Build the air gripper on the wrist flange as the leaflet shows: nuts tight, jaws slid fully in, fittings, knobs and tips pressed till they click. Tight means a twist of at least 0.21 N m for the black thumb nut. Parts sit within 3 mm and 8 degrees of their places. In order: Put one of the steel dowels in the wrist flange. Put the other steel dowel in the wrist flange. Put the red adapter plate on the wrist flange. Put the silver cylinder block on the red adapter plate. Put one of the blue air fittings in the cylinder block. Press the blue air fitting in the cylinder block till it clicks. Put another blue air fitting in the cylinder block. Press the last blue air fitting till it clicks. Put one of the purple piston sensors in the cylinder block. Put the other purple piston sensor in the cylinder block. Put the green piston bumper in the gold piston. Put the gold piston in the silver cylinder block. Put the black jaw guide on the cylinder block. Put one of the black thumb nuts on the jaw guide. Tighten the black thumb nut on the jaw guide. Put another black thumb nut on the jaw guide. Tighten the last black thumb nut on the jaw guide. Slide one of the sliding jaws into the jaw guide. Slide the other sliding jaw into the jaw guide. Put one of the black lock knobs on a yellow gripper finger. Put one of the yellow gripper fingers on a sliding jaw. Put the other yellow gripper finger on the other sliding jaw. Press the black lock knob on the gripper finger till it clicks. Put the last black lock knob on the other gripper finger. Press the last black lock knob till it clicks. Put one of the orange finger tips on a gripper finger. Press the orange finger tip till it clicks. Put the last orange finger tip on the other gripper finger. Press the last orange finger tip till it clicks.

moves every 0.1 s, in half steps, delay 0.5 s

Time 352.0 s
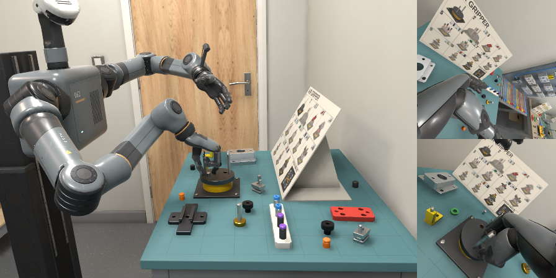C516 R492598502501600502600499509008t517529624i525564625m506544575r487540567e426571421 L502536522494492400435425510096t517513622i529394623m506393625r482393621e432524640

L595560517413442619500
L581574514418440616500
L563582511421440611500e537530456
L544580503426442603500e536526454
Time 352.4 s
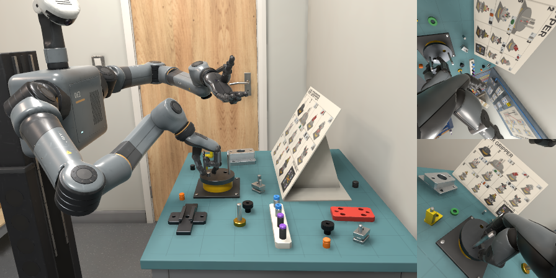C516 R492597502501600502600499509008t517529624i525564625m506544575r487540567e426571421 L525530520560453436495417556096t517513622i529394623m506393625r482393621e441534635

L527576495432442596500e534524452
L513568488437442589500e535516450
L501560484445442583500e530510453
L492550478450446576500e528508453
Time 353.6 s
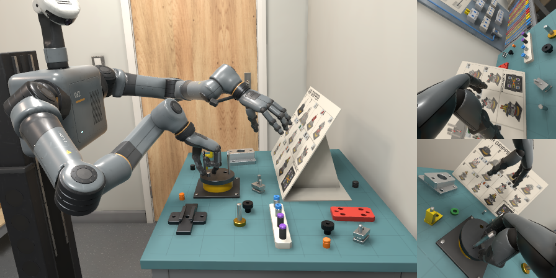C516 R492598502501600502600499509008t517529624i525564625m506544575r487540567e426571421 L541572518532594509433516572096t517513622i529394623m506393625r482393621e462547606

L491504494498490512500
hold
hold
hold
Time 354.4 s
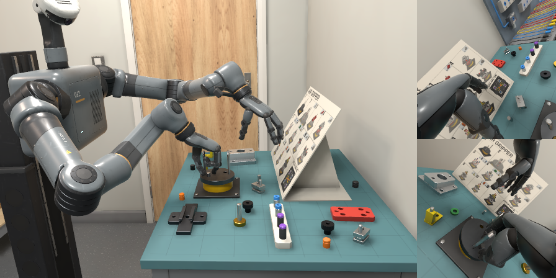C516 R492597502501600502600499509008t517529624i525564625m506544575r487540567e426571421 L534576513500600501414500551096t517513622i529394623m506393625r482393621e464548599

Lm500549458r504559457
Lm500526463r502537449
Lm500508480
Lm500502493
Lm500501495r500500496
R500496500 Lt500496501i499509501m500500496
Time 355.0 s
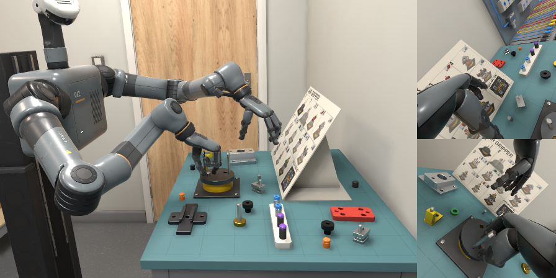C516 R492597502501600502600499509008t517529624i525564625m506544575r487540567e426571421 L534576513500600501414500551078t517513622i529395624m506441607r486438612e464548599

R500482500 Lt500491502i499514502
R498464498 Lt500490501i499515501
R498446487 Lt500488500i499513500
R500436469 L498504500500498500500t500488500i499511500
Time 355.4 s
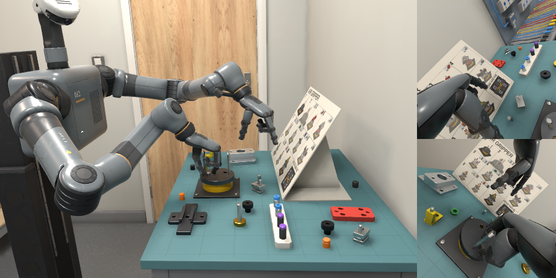C516 R492597502501600502600499509008t517529624i525564625m506544575r487540567e426571421 L534576513501600501414500551071t517513622i529395624m506456579r487460568e464548599

R500436447 L498516500500494500500t500488500i499512500
R503440425e473462454 L500532500500486500500t500486500i499512500
R507444414 L500546500500476500500t500488500i499512500
R508448410 L500552500500468500500t500490500i500506500
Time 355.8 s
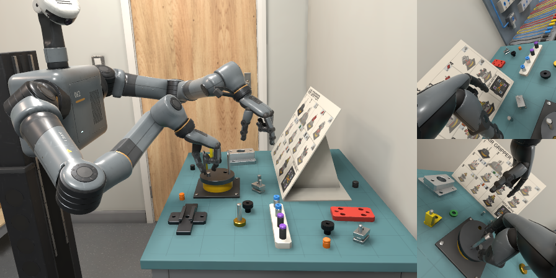C516 R492592502501600502600499509008t517529624i525564625m506544575r487540567e427569420 L534576513501600501414500551053t517503624i527411625m506456575r487460567e464548599

R504450409500500502500 L500552502500466500500t500492500i500505500
R498450410 L500550502498466500500t500492500i500503500
R489450410 L500554502500468500500t500496499i499510498m500500499r500500499e495522487
R485452411 L500554502500474500500t500501500i500501500m500500499r500500499e497518485
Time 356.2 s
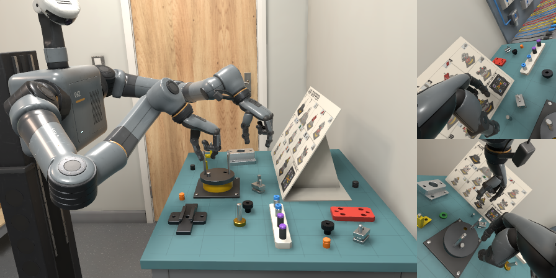C516 R493579489501600502600499509008t517529624i525564625m506544575r487540567e422561412 L534581513500600501410500544030t517487624i526426625m506456575r487460567e463551598

R485452411 L500544500500484498500t500498500m500501500r500501500
R487452414498500502500 L500532500500492498500t501487498i499510497m500500499r500500499
R492458419 L500518502t499500500i500499500
R496474430 Lt499501501m500500501r500499500
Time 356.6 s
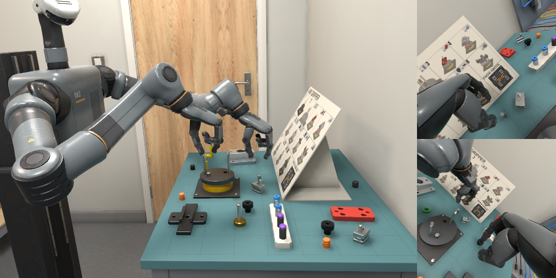C516 R494568469500600502600499509008t517529624i525564625m506544575r487540567e411555403 L534592513500600500402500521016t517477624i525432625m506456575r487460567e462557595

R498502449 Lm500500501r500500501
R500520469
R501516486
hold
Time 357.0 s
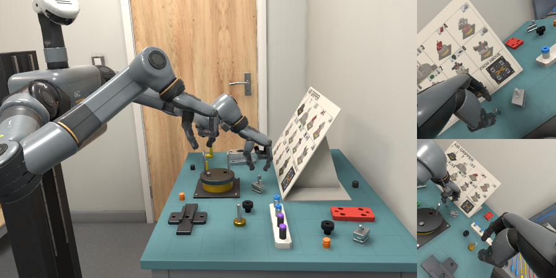C516 R491558450500600501600499508008t517529624i525564625m506544575r487540567e401550399 L534601513501600500400501510006t518470623i525440623m506456574r487460566e462560594

hold
hold
hold
L500512500
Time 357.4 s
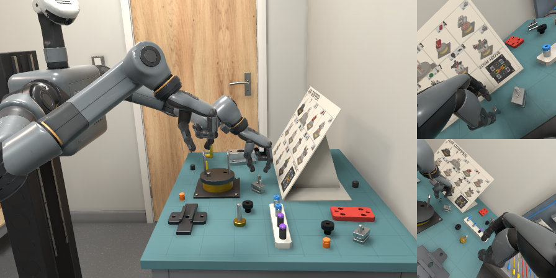C516 R491559440500600501600500508008t517529624i525564625m506544575r487540567e396551398 L534601513501600500401501510013t516475624i525433625m506456575r487460566e461560594

L498526500500500502500
L498530500
L498524500
L498514500
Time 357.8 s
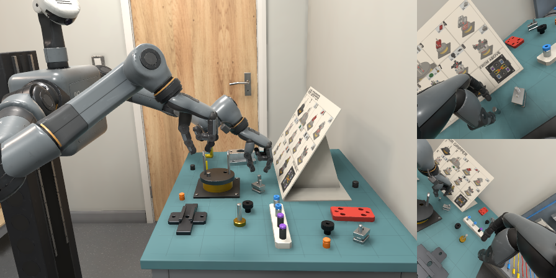C516 R491559440500600501600500508008t517529624i525564625m506544575r487540567e396551398 L534601513501600500401501510013t516475624i525433625m506456575r487460567e461560594

hold
L500500500
hold
Lt501495499i500502500
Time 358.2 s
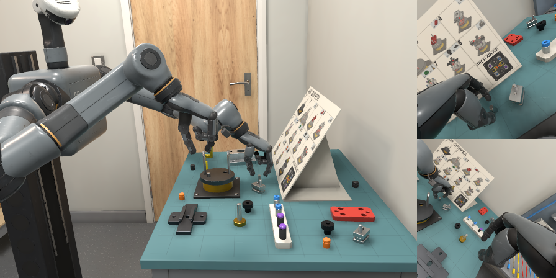C516 R491559440500600501600500508008t517529624i525564625m506544575r487540567e396551398 L534606513500600500401500510013t516475624i525433625m506456575r487460567e461562593

Lt500493499i499504500
Li499505500
Lt500496500i500505500
Lt500497500i499505500
Lt500497500i499505500
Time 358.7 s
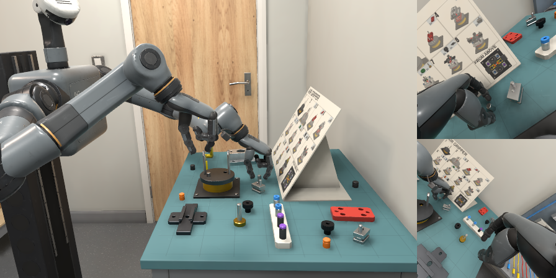C516 R491559440500600501600500508008t517529624i525564625m506544575r487540567e396551398 L534607513500600500401500510012t517474624i525434625m506456575r487460567e460562593

Lt500497500i500505500
Lt500501500i500501500
Lt501495498i500506497m500500499r500500499
Lt501489496i499511495m500500497r500500497
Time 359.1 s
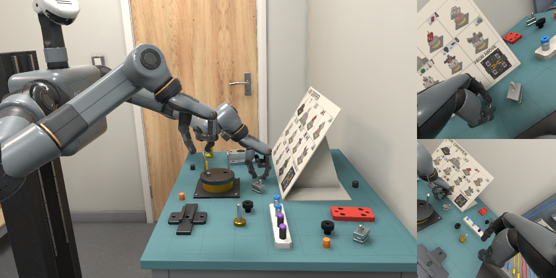C516 R491559440500600501600500508008t517529624i525564625m506544575r487540567e396551398 L534607513500600500401500510002t517467623i525440625m506456575r487460567e460562593

Lt502484495i499514494
Lm500500497r500500497
Lt503487496m500500497r500500497
Lt504488496m500500497r500500497
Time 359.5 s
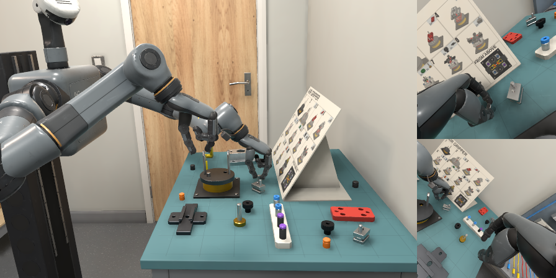C516 R491559440500600501600500508008t517529624i525564625m506544575r487540567e396551398 L534607513500600500401500510001t517467623i524443625m506456575r487460566e461562593

Lm500500497r500500497
L500498500
L500484500500498500500m500500497r500499497
L498470502
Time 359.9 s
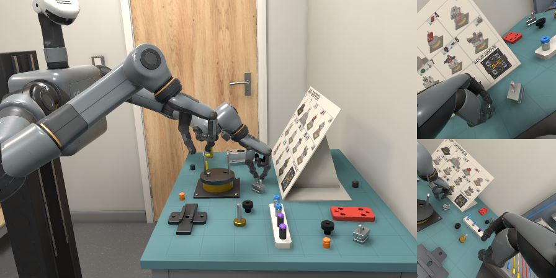C516 R491559440500600501600500508008t517529624i525564625m506544575r487540567e396551398 L534607513500600500401500510000t515464622i524443624m506456571r487460562e460562593

L485456511500498500500t505488496m500500497
L471448525500496500500r500499499
R498500502 L449450543500492500500e487490553
L431456549500488500500m500499499r500499499e482492560
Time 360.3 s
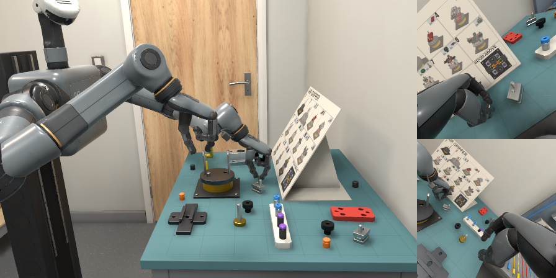C516 R491559440500600501600500508008t517529624i525564625m506544575r487540567e396551398 L534606513500600500400500510000t515464622i524443624m506456567r487459559e461562593

L419456527502486500500
L416456491502486500500
L430462453502488500500
L448476432502490502500
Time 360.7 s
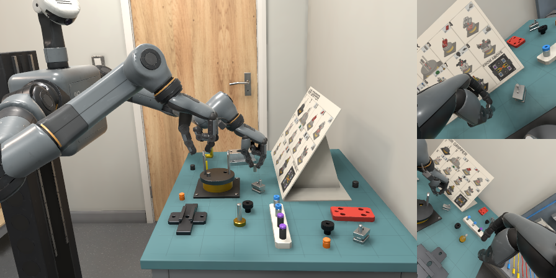C516 R491559440500600501600500508008t517529624i525564625m506544575r487540567e396551398 L528596518500600500400500506000t516464623i524443624m506456564r487458557e460560600

L466502438502492502500
L478526457500494500500
L488534479
L495530495t504492498i499509497r500499500e498506498
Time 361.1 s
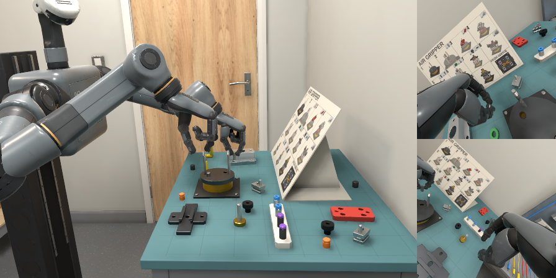C516 R491559441500600500600500508008t517529624i525564625m506544575r487540567e396551398 L511587518501600500400501496000t516464623i524443624m506455564r486458557e459560602

L498518500t504494498i499508497
Lt504493498
hold
Li499509497
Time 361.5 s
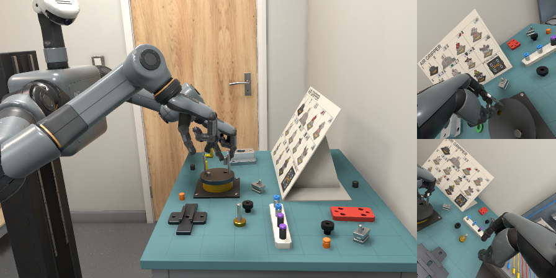C516 R491559440500600501600500508008t517529624i525564625m506544575r487540567e396551398 L506590508501600500400501492000t516464623i524443624m506455564r486458557e460563593

Lt502491498
hold
L498502500
L498506500
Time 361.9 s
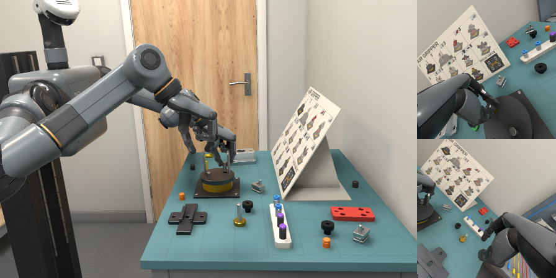C516 R491559440500600501600500508008t517529624i525564625m506544575r487540567e396551398 L506592508501600500400501492000t517465623i524443624m506455564r486457557e460563594

L500508500
L500506500
L500504500
L500504500
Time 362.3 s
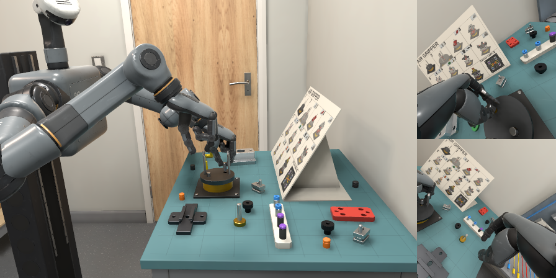C516 R491559440500600501600500508008t517529624i525564625m506544575r487540567e396551398 L506592508501600500400501492000t517465623i524443625m506455564r486457557e460563594

L500504500
hold
L498504500
L498506500
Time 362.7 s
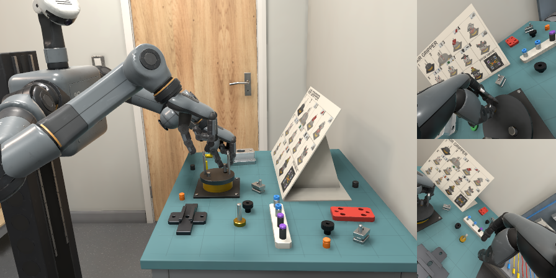C516 R491559440500600501600500508008t517529624i525564625m506544575r487540567e396551398 L506594508501600500400501492000t517465623i524443625m506455564r486457557e460563594

L500508500t502491497i499510496
L500508500t502490496i499511495
L500508500
Lt503489497i499511496
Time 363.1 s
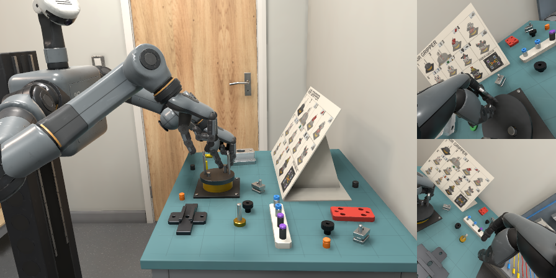C516 R491559440500600501600500508008t517529624i525564625m506544575r487540567e396551398 L506595508501600500400501492000t517465623i524443625m506455564r486457557e460564594

Lt503489497
Li499512496
hold
Lt502491497i499510496
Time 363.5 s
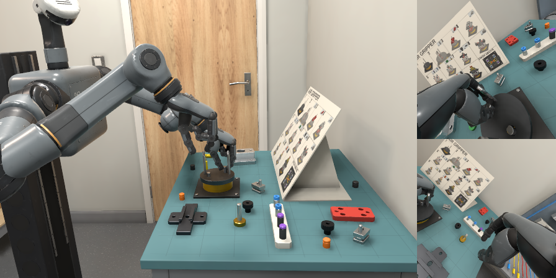C516 R491559440500600501600500508008t517529624i525564625m506544575r487540567e396551398 L506596508501600500400501492000t516465623i524443624m506455564r486457557e459564594

Lt501497499i500503499
Lt500501500i500499500
Lt500501500i500498500
Lt500502500i500498500
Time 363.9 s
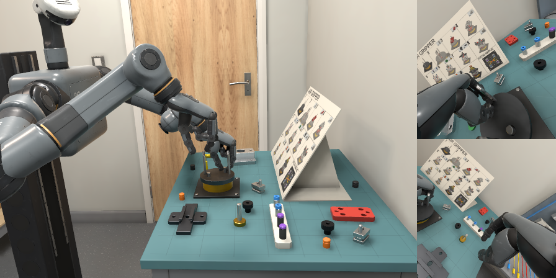C516 R491559440500600501600500508008t517529624i525564625m506544575r487540567e396551398 L506596508501600500400501492000t516465623i524443625m506455564r486457557e459564594

Lt500502500i500498500
Lt500503500i500497500
Li500497500
Li500497500
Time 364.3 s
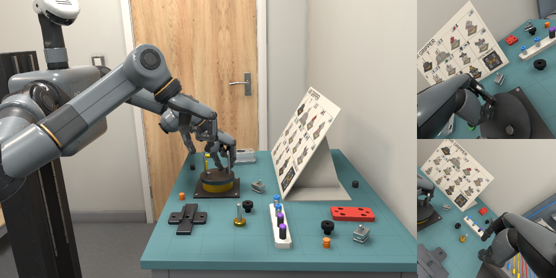C516 R491559440500600501600500508008t517529624i525564625m506544575r487540567e396551398 L506596508501600500400501492001t516466623i525441625m506455564r486457557e459564594

Li500499500
Lm500500501r500501501
Lt501501500m500501505r500501505
Li500499500m500502507r500503506
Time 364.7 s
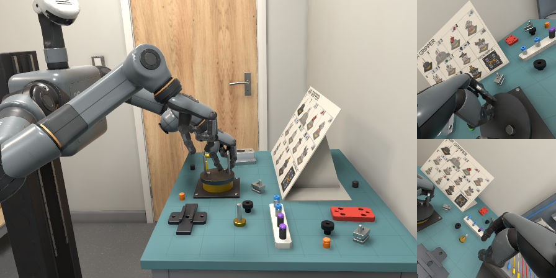C516 R491559440500600501600500508008t517529624i525564625m506544575r487540567e396551398 L506596508501600500400501492005t516469623i525438625m506455564r486457557e459564594

Lm500501507r500502507
Lm500500506r500501505
L500498500
L498484500r500500502
L500466502t500501501
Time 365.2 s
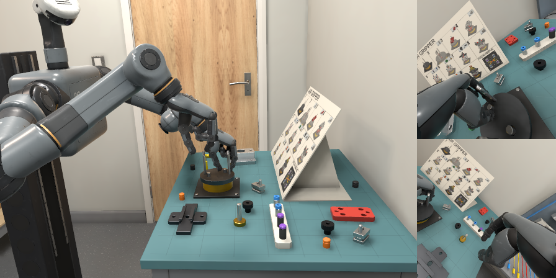C516 R491559440500600501600500508008t517529624i525564625m506544575r487540567e396551398 L506596508501600500400501492006t516470623i525437625m506456567r487458560e459564594

L500448512m500500501
L498440528
L497440555e498476542
L499444577
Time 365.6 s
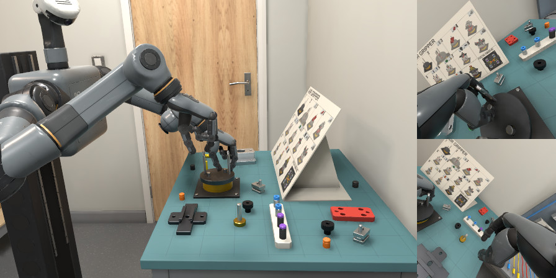C516 R491559440500600501600500508008t517529624i525564625m506544575r487540567e396552398 L506596508501600500400501492007t517470623i525436625m506457574r487460566e460564594

L498450591
L499456596
L499458598
L497458597e458476575
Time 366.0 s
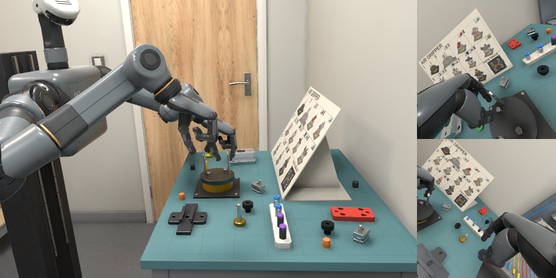C516 R491559440500600501600500508008t517529624i525564625m506544575r487540567e396552398 L505585512501600500400501492008t517471624i525436625m506457575r487460567e460560599

L497458595e455472573
L499456596
L499458598
L499458596
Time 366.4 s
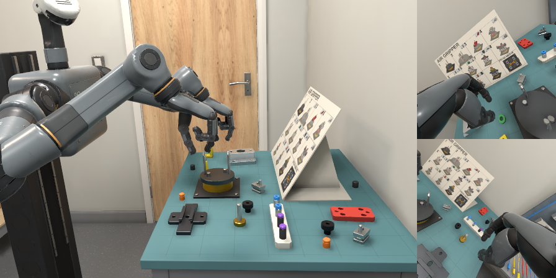C516 R491559440500600501600500508008t517529624i525564625m506544575r487540567e396552398 L505575532501600500400501492008t517471624i525436625m506457575r487460567e454557615

L497458595
L498458593
L499464587
L499476577
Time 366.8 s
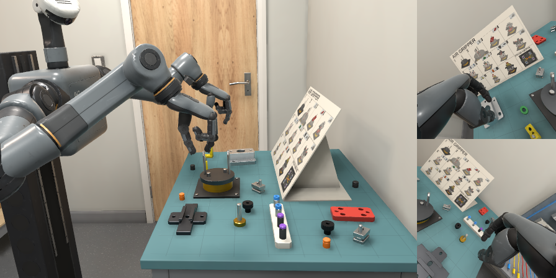C516 R491559440500600501600500508008t517529624i525564625m506544575r487540567e396551398 L505565552501600500400501492008t517471624i525436625m506457575r487460567e443551630

L499500557
L499522536
L501520516
L501508504
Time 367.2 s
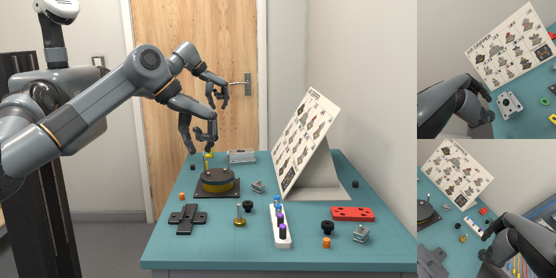C516 R491559440500600501600500508008t517529624i525564625m506544575r487540567e396551398 L505557573501600500400501492008t517471624i525436625m506457575r487460567e430546640

hold
L500500500
B501500501
B506500509
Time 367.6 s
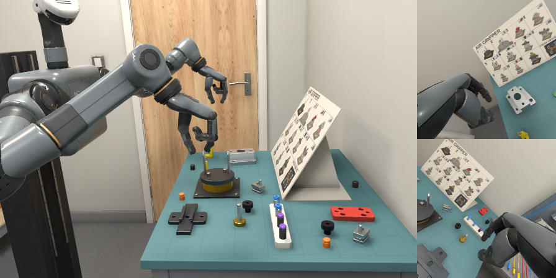C516 R491559440500600501600500508008t517529624i525564625m506544575r487540567e396551398 L504558584500600500400500492008t517471624i525436625m506457575r487460567e423547644

B515500524
R506502501 L504502501 B526501545
L507504504 B536502564
B543504576
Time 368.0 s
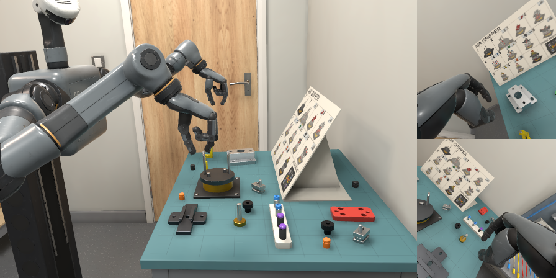C516 R491559440500600501600500508008t517529624i525564625m506544575r487540567e396551398 L504558584501600500400501492008t517471624i525436625m506457575r487460567e423547644

R507500507 L503504507 B546504579
B545505578
B542504570
B536504559
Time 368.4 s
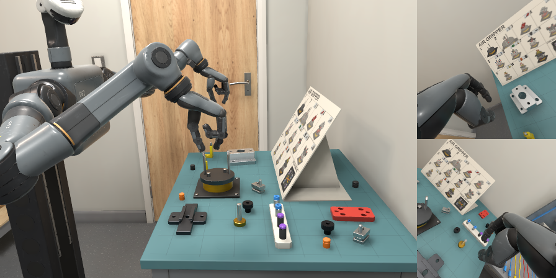C516 R503559447501600501599499515008t517529624i525564625m506544575r487540567e417551400 L507557591501600500401501485008t517471624i525436625m506457575r487460567e422547647

R496500497 B528503543
L498498498 B517502527
R493498495 L497496495
R491496492 L495496493
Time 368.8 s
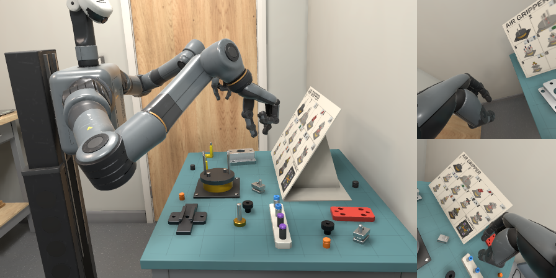C516 R537559478500600501594500535008t517529624i525564625m506544575r487540567e462551413 L510558620500600500406500465008t517471624i525436625m506457575r487460567e413547655

hold
L500498498
hold
hold
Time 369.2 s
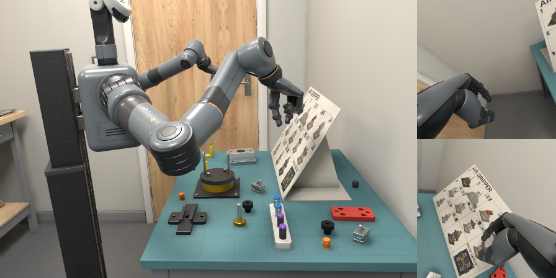C516 R551560497499600500589500546008t517529624i525564625m506544575r487540567e480551421 L509559635500600500411500454008t517471624i525436625m506457575r487460567e409547658

hold
hold
hold
hold
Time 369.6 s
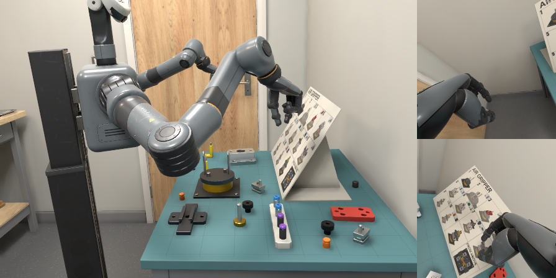C516 R550559495500600501589500545008t517529624i525564625m506544575r487540567e478551420 L509558633501600500411501455008t517471624i525436625m506457575r487460567e410547658

Ri500501500 B500500500
Rt500493501i501510502m500500508r500499503
Rt499478502i502524502m500510529r501498519
Rt500466500i503532500m500538545r499520545
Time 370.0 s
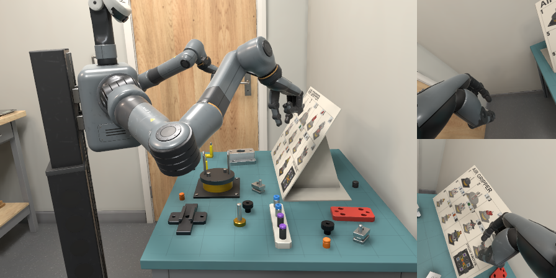C516 R550559495500600501589500545008t517529624i525564625m506544575r487540567e478551420 L509558633501600500411501455008t517471624i525436625m506457575r487460567e411547658

Rt500466497i503530496m500560538r496553550
Ri502519496m500545520r495565531
Rm500526502r497540510
Rm500511499r498518498
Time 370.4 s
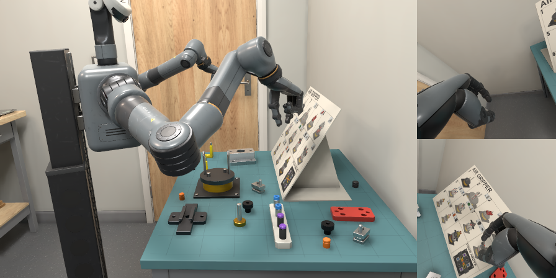C516 R550559495500600501589500545015t517525625i526570627m506543580r487539569e478551420 L509558633501600500411501455008t517471624i525436625m506457575r487460567e411547658

Rr499509498
hold
hold
Rr500501500
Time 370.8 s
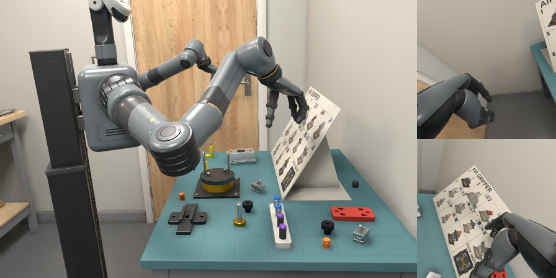C516 R550559495500600501589500545095t517489622i529604624m506598626r483594623e478551420 L509558633501600500411501455008t517471624i525436625m506457575r487460567e411547658

hold
hold
hold
R495506485500498500500t500511502i499490501m500494500r501494500
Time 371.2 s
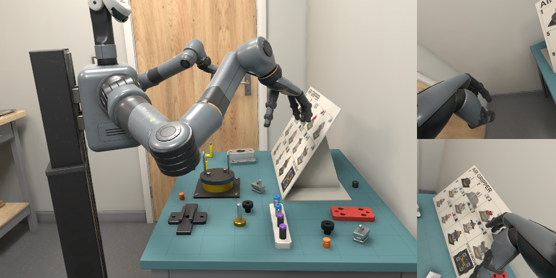C516 R550559495500600501589500545096t517487622i529606623m506607625r482607621e478551420 L509558633501600500411501455008t517471624i525436625m506457575r487460567e411547658

R490514467500494500500t500517502i499485501m500489500r501489500
R484522450500490500500t500516501i499486501m500488500r501488500
R480526435500486500500t500504500i500495500m500488500r501488500
R475532420500480502500t500503500i500496500m500495500r500495500
R473538411500474502500m500495500r500495500
R472540405500470502500t500506500i500499500m500501500
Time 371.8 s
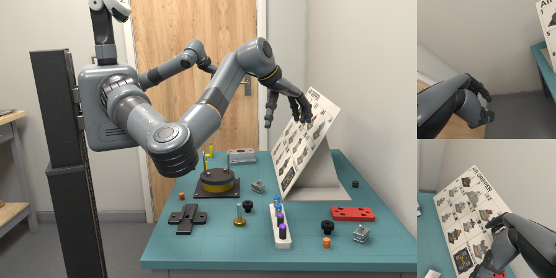C516 R549560492500600500588500547085t517497624i528596625m506601625r483601621e475553419 L509558633501600500411501455008t517471624i525436625m506457575r487460567e411547658

R471540402498468502500t500501500i500499500m500498500r500498500
R471540402498466500500t500503500i500497500r500499500
R479540410500464500500t500499500i500499500m500498500
R522540439500464502500
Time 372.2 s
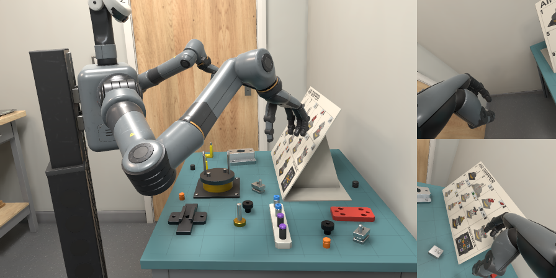C516 R544567476500600501581499559069t517504624i527589625m506591625r483591621e461562416 L509558633501600500411501455008t517471624i525436625m506457575r487460567e411547658

R569540473500464502500t500498500m500499500
R595538493500466502500
R602538502500466500500
R601536504498468498500
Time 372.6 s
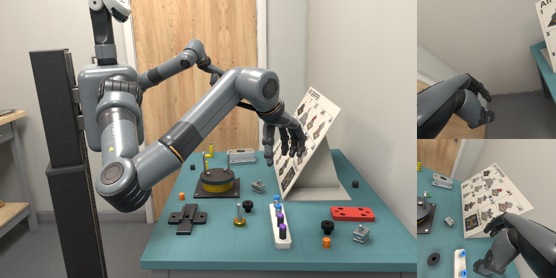C516 R539576455501600501565499576064t517507624i527587625m506589625r484589621e449569417 L509558633501600500411501455008t517471624i525436625m506457575r487460567e411547658

R599538506498470498500
R595542505500474498500
R589548506500476498500
R570550506500482498500
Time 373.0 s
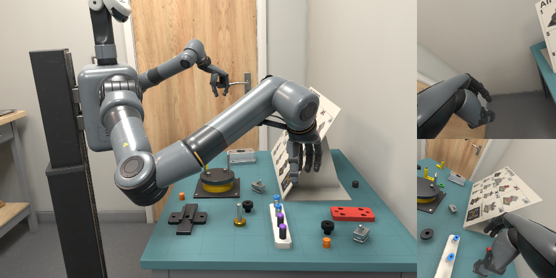C516 R556585451499600501543499590066t517506624i527587625m506588625r484588621e466564419 L509558633501600500411501455008t517471624i525436625m506457575r487460567e411547658

R552550506498488498500
R530544504498492498500
R514536503
R504522501
